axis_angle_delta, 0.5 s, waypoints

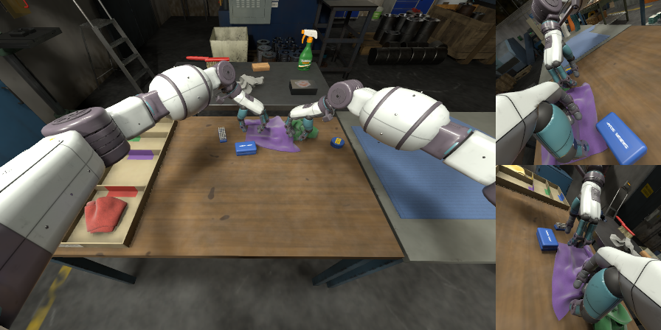R 814 -207 874, 0 0 -100, 64 77 0, 25, tips 22 36 153, 30 80 154, 6 81 154. L 853 -19 878, -1 0 -100, 0 100 0, 44, tips 21 -26 153, 30 -90 154, 6 -90 154. Base. Head 0 50. Camera 204 0 1410, 64 0 -77, 0 -100 0

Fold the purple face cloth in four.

right position: 0.0 0.0 -4.0; rotation: 0.04 0.04 -1.00 0.5; gripper: 4.4; thumb: 0.0 -1.0 0.0; index: 0.0 0.9 0.0; middle: 0.0 0.9 0.0
left position: 0.1 -0.2 -4.2; rotation: 0.59 -0.67 0.45 0.3; thumb: 0.0 0.0 0.0; index: 0.0 0.1 0.0; middle: 0.0 0.0 0.0
base: 0.0 0.0 0.0
head: -0.1 -0.1
